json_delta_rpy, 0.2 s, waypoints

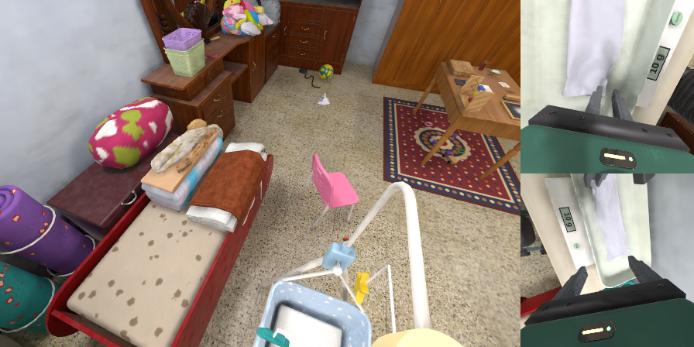R 589 -164 1089, 37 5 -93, 92 13 37, 90. L 621 56 949, 0 0 -100, -99 -14 0, 22. Base. Camera -408 -902 1579, 30 -58 -76, -89 -46 1

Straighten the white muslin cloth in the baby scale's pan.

{"right": {"position": {"x": 0.0, "y": -0.1, "z": -0.1}}, "left": {"position": {"x": 2.3, "y": -2.8, "z": -9.6}, "rotation": {"roll": 0.0, "pitch": -0.2, "yaw": 0.0}}, "base": {"forward": 0.1, "left": 0.1, "turn_left": 0.0}}
